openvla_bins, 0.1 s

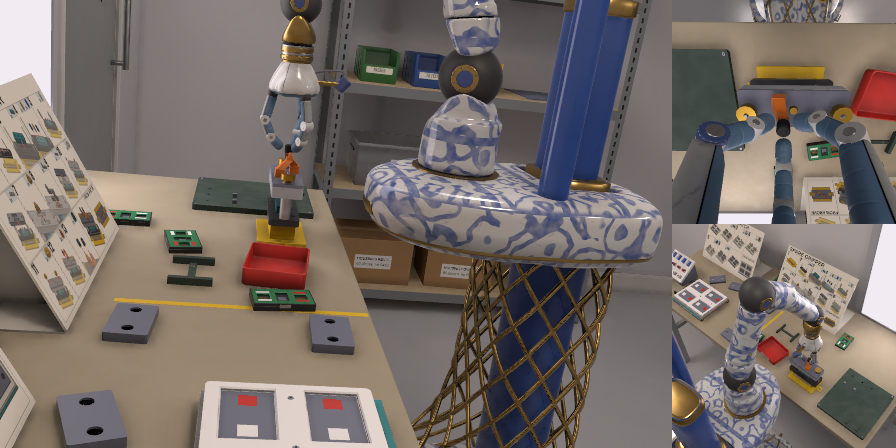R -86 -151 1383, -10 95 29, -39 23 -89, 23, tips 0 -19 146, 17 10 146, -17 9 146. Base. Camera 426, 12 -95 -29

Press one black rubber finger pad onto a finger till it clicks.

128 125 127 128 128 129 41 128 128 128 128 128 128 128 128 128 128 128 128
